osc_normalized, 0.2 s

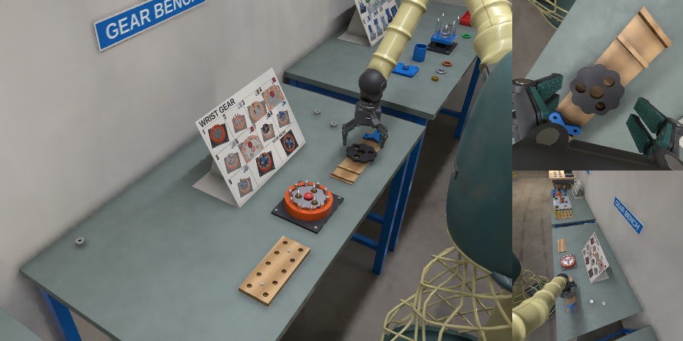R 402 -432 63, 0 0 -100, 100 8 0, 110. Base. Camera 456 971 1019, 18 -76 -62, -98 -22 -1

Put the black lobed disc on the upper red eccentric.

[-0.013, -0.017, -0.103, 0.005, 0.003, -0.005, -0.97, 0.000, 0.000, 0.000]
